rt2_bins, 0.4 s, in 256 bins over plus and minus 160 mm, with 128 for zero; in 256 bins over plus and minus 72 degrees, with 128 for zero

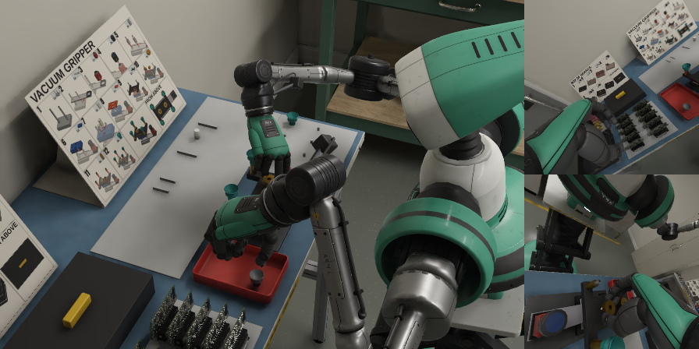R 439 -17 115, 11 13 -99, -77 64 0, 20, tips 15 31 124, 23 66 125, 6 66 125, -10 41 57, -21 41 52. L 321 400 350, 0 0 -100, -100 0 0, 34, tips 15 -23 124, 24 -71 125, 7 -71 125, -10 -40 66, -21 -39 60. Base. Camera 28 1088 1169, 27 -70 -66, -93 -37 0

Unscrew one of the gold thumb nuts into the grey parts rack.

0 128 128 131 128 128 128 241 128 127 128 128 129 128 128 129 128 128 129 127 128 128 128 128 128 128 128 128 128 166 128 128 128 128 128 128 128 128 128 128 128 128 128 128 128 128 128 128
